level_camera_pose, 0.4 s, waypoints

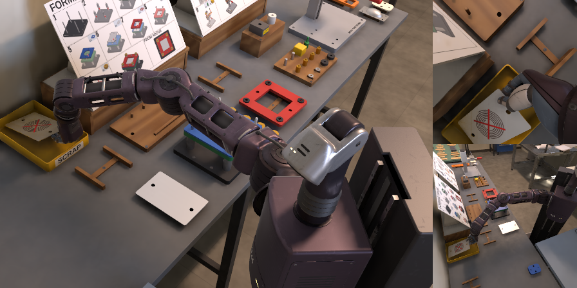R -301 1029 1083, -61 61 51, 57 78 -25, 0, tips 14 37 103, 17 45 106, 5 43 105, -11 40 102, -23 41 92. Base. Camera 1080, 8 69 72, 99 -11 0
R425757521439561551557578475000t500500500i500500500m500500500r500500500l500500500 B500500500

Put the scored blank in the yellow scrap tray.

R425760521445569548563571470000t500528483i498478487m500491494r501496498l501498499
